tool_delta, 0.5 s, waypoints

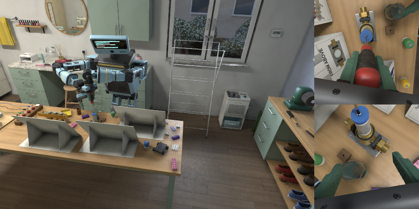R -586 892 1423, 39 82 -42, -75 1 -67, 90. L -510 765 1336, 1 100 -1, 52 0 85, 29. Base. Camera 1057, 2 52 86, 100 -3 0

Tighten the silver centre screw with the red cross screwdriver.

R500500501 L500499504500501514471 B500500500
